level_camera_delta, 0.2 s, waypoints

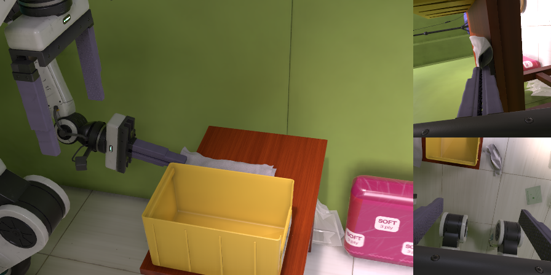R -213 419 634, 0 100 0, -28 0 -96, 128. L -99 731 909, 94 21 -27, -20 98 7, 3. Camera 1107, -3 59 81, 100 6 0

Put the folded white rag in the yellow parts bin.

L503494500500500503497
